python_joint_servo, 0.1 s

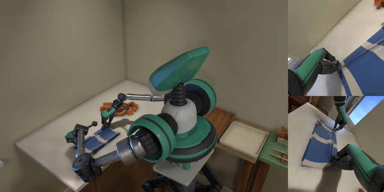R joints 57 27 -55 62 90 -56 -56, 597 -77 26, 6 14 -99, 34 93 15, 0, tips 14 43 125, 25 52 126, 5 47 126, -10 43 56, -22 42 51. L joints 58 40 -68 84 36 -51 43, 617 166 28, 7 -1 -100, -99 13 -7, 0, tips 15 -39 126, 24 -50 125, 8 -49 127, -10 -43 56, -22 -42 51. Torso joints 275. Base. Camera -424 848 1072, 52 -68 -51, -79 -61 0
right.servo_j([0.996, 0.463, -0.963, 1.089, 1.568, -0.971, -0.981])
right.gripper.move(0.000)
right.move_thumb(0.014, 0.043, 0.125)
right.move_index(0.025, 0.052, 0.126)
right.move_middle(0.005, 0.047, 0.126)
right.move_ring(-0.010, 0.043, 0.056)
right.move_little(-0.022, 0.042, 0.051)
left.servo_j([1.021, 0.696, -1.182, 1.472, 0.628, -0.895, 0.758])
left.gripper.move(0.000)
left.move_thumb(0.015, -0.039, 0.126)
left.move_index(0.024, -0.050, 0.125)
left.move_middle(0.008, -0.049, 0.127)
left.move_ring(-0.010, -0.043, 0.056)
left.move_little(-0.022, -0.042, 0.051)
torso.move(0.275)
base.move(0.000, 0.000, 0.000)

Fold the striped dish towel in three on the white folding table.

right.servo_j([0.992, 0.469, -0.963, 1.099, 1.566, -0.970, -0.978])
right.move_thumb(0.016, 0.064, 0.117)
right.move_index(0.020, 0.039, 0.121)
right.move_middle(0.005, 0.038, 0.121)
right.move_little(-0.021, 0.042, 0.051)
left.servo_j([1.013, 0.706, -1.181, 1.492, 0.620, -0.899, 0.768])
left.move_thumb(0.017, -0.064, 0.117)
left.move_index(0.022, -0.041, 0.122)
left.move_middle(0.006, -0.039, 0.121)
left.move_ring(-0.010, -0.044, 0.055)
left.move_little(-0.021, -0.041, 0.051)
